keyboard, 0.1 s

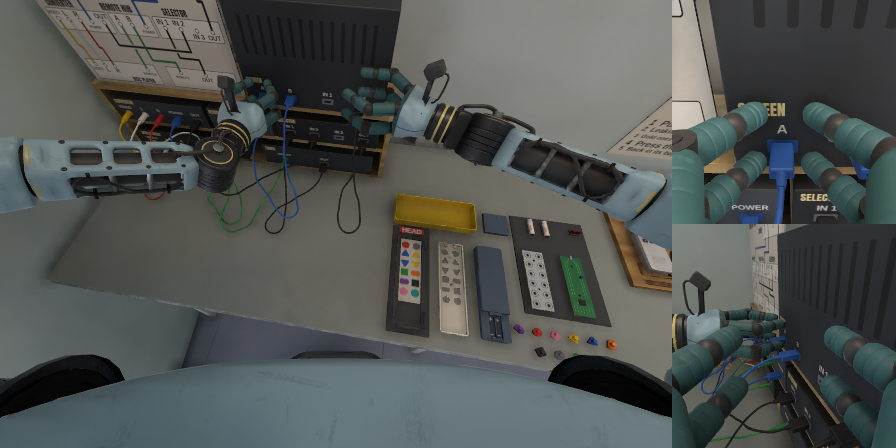R 39 306 435, -88 -3 47, 47 0 88, 49, tips 19 -33 131, 19 33 131, -19 33 131, -19 -33 131. L -159 362 516, 16 10 98, 99 0 -16, 21, tips 19 19 131, 19 -18 131, -19 -20 131, -19 20 131. Base. Head 0 60. Camera 1415, 0 87 49, 100 0 0

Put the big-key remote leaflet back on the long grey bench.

L> z2 middle 0 1 0
